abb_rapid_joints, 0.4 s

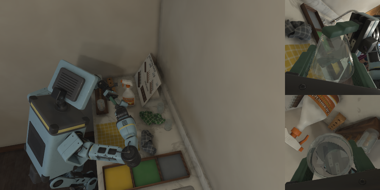R joints 138 61 -104 129 -90 29 141, 473 -104 215, 44 74 -50, -71 -5 -71, 57. L joints 109 32 -84 105 -35 25 -14, 462 -86 221, -7 -99 -14, -71 -5 71, 59. Torso joints 424. Base. Camera -114 -1002 1396, 47 52 -71, 75 -66 1
T_ROB_R: MoveAbsJ [138.4,61.1,-103.7,129.4,-90.5,29.3,141.2], vmax, fine, tool0;
T_ROB_R: g_MoveTo 57.0;
T_ROB_L: MoveAbsJ [109.4,31.8,-83.5,104.8,-34.8,24.9,-13.8], vmax, fine, tool0;
T_ROB_L: g_MoveTo 59.4;
Set_torso [424.1];
Set_base [0.0,0.0,0.0];

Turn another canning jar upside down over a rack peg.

T_ROB_R: MoveAbsJ [138.4,61.1,-103.7,129.4,-90.6,29.3,141.4], vmax, fine, tool0;
T_ROB_R: g_MoveTo 84.0;
T_ROB_L: MoveAbsJ [109.4,31.8,-83.5,104.8,-34.8,24.9,-13.9], vmax, fine, tool0;
T_ROB_L: g_MoveTo 53.4;
Set_base [0.0,0.1,0.0];
